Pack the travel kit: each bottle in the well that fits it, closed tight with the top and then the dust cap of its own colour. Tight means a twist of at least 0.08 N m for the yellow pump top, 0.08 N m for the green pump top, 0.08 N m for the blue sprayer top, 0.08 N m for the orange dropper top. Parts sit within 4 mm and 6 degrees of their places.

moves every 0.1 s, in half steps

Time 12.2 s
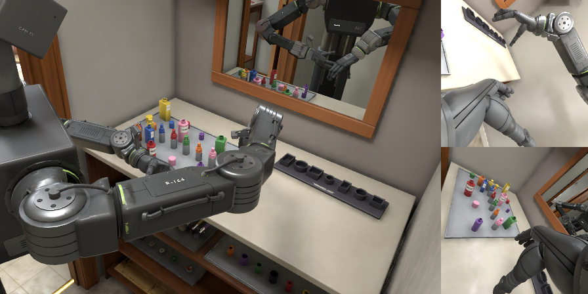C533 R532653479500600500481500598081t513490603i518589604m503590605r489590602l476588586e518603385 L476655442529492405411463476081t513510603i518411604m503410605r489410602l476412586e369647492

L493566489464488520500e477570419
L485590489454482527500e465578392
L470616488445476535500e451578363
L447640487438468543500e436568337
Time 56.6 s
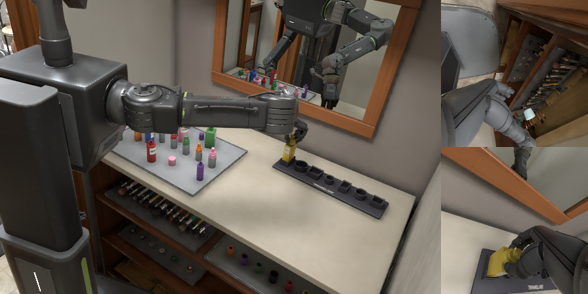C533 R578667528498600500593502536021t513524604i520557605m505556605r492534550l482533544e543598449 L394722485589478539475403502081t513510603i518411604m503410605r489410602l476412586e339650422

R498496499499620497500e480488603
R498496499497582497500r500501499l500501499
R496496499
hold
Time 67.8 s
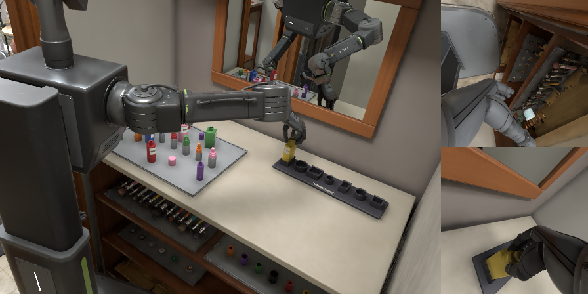C533 R578668529500600500599501487020t509522604i521553605m506556606r492536547l482535543e540599461 L394722485589478539475403503081t513510603i518411604m503410605r489410602l476412586e339650422

R496498499500500500500
Rt510521493
hold
hold
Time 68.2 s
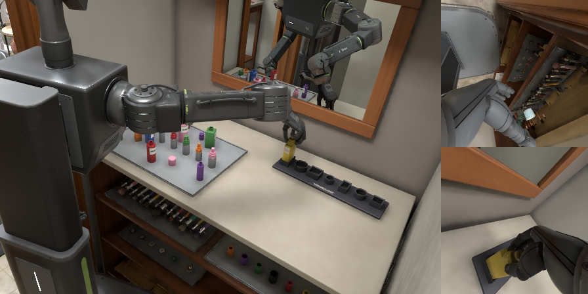C533 R578668529500600500599501485020t511522604i521553605m505555606r492536547l482535543e540599461 L394722485589478539475403503081t513510603i518411604m503410605r489410602l476412586e339650422

hold
R498496499500500500500
R498496499500492500500t504510498i499495499m500495498
R498494499500478500500t500499500i500501500m500500501
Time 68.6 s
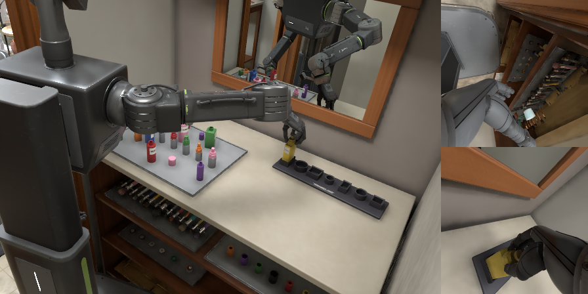C533 R578668529499600500599501486020t511522604i521554605m505556606r492536547l482535543e540599461 L394722485589478539475403503081t513510603i518411604m503410605r489410602l476412586e339650422

R498494499500440500500m500501500
R499492497500402500500t500499500i500502500m500502500
R497492497502374501500t500499500i500502500
R497488497502368501500t500497500i500503500m500503500
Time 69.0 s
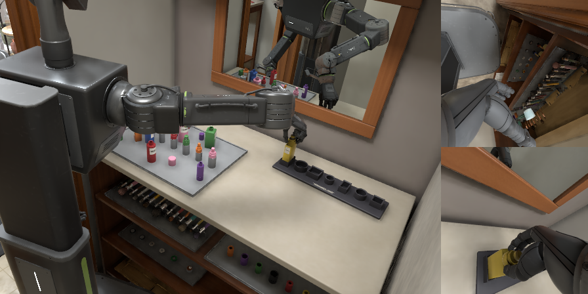C533 R578667529499600499598501520025t511519604i521556606m505558606r492536547l482535543e542599451 L394722485589478539475403503081t513510603i518411604m503410605r489410602l476412586e339650422

R490472499503400499500t501492500i500509500m500508500r500498502l500500502
R478456503503440499500t501488500i499513500m500512499r500498505l501498504
R443454513503466499500t501491500r500498505l500499503e500486475 Le500500500
R407466521502472501500t501496500r500500502l500499504
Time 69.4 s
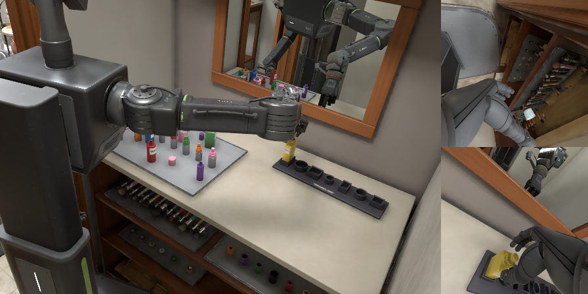C533 R575662529499600500573501568047t512509605i520568606m505569605r492534551l482534546e543599442 L394722485589478539475403502081t513510603i518411604m503410605r489410602l476412586e339650422

R380482529502468501500r500500502l500499503
R366494531500466500500
R361502534500464500500r500500502
R359506535499464502500r500500502l501500501
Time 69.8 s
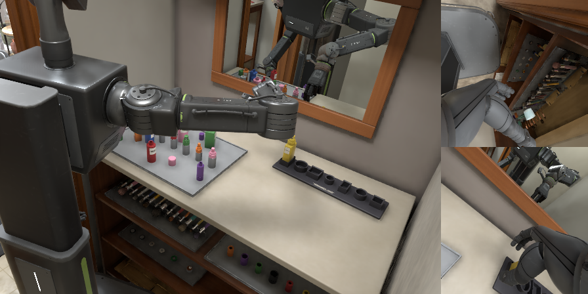C533 R555660534500600500560500580050t512508605i520570606m505570605r492534553l482533549e543598442 L394722485589478539475403502081t513510603i518411604m503410605r489410602l476412586e339650422

R356508536499464502500e497494541
R354508536499464502500e496492551
R353508535500462500500r500500501e495492557
R355508534500462500500e494492559
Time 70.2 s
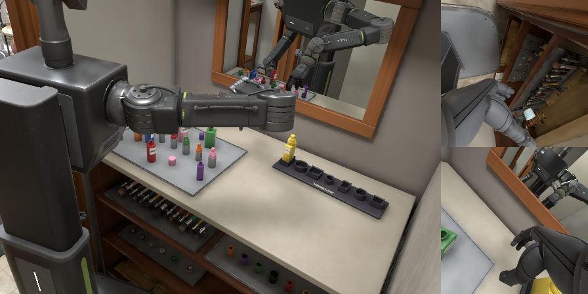C533 R532661541500600500542500591050t512508605i520570606m505570605r492534555l482533550e542597449 L394722485589478539475403502081t513510603i518411604m503410605r489410602l476412586e339650422

R360512531502464501500e490496564
R369516530501470503500e486498569
R392526524501478503500
R419532518
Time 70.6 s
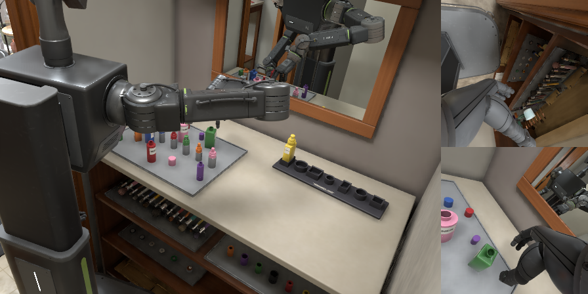C533 R511664546500600500525500597050t512508605i520570606m505570605r492534555l482533550e541597460 L394722485589478539475403502081t513510603i518411604m503410605r489410602l476412586e339650422

R453526510
R476516503
hold
hold
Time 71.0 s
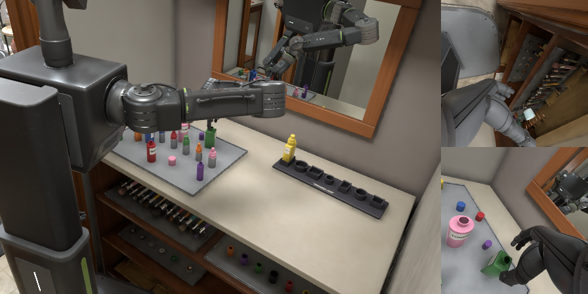C533 R505667547500600500523500597050t512508605i520570606m505570605r492534555l482533550e539598465 L394722485589478539475403503081t513510603i518411604m503410605r489410602l476412586e339650422

hold
hold
hold
hold
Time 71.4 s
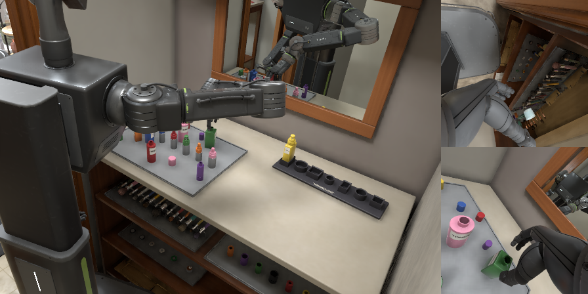C533 R505667547499600501523500597050t512508605i520570606m505570605r492534555l482533550e539598465 L394722485589478539475403503081t513510603i518411604m503410605r489410602l476412586e339650422

R501500498
hold
hold
hold
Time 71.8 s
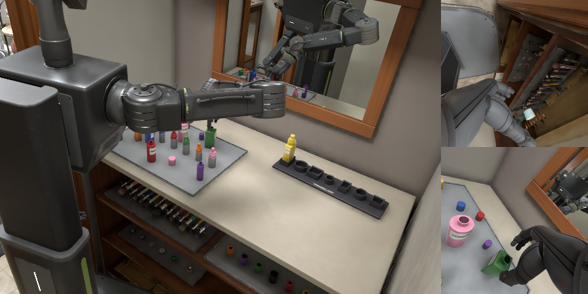C533 R505668547499600501523500597050t512508605i520570606m505570605r492534555l482533550e539598465 L394722485589478539475403503081t513510603i518411604m503410605r489410602l476412586e339650422

R500508500498498499500
R501518503498496499500
R501530503
R499536502
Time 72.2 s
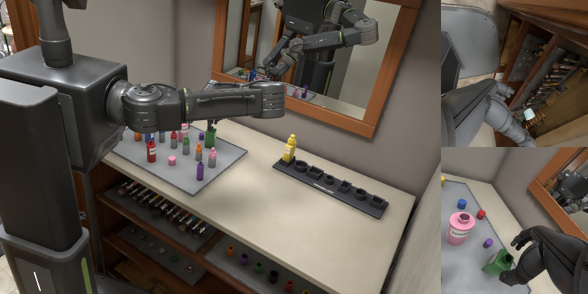C533 R505670547500600500522500598050t512508605i520570606m505570605r492534555l482533550e539599465 L394722485589478539475403503081t513510603i518411604m503410605r489410602l476412586e339650422

R498538499
R497534497
R497522497
hold
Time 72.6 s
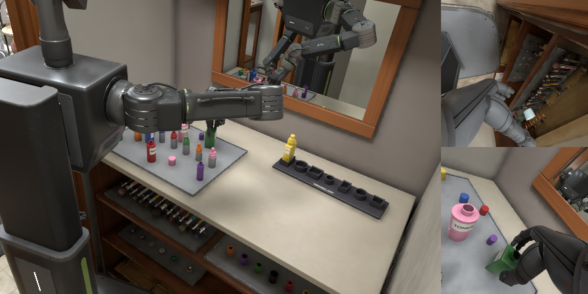C533 R505676547500600500521501598050t512508605i520570606m505570605r492534555l482533550e539602467 L394722485589478539475403503081t513510603i518411604m503410605r489410602l476412586e339650422

hold
hold
hold
R498498499t500505500i500495500m500495500
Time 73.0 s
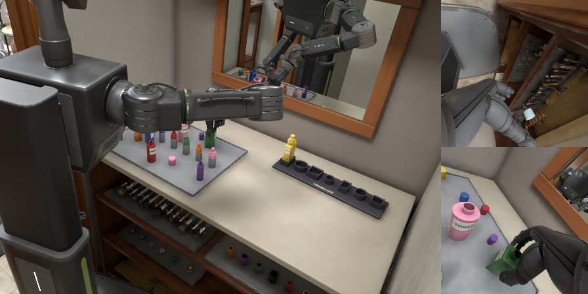C533 R505676547500600500521500598050t512508605i520570606m505570605r492534555l482533550e539602467 L394722485589478539475403503081t513510603i518411604m503410605r489410602l476412586e339650422

hold
Ri500495500m500495500
Rt500504500i500495500m500495500
Rt500504500i500494500m500495500
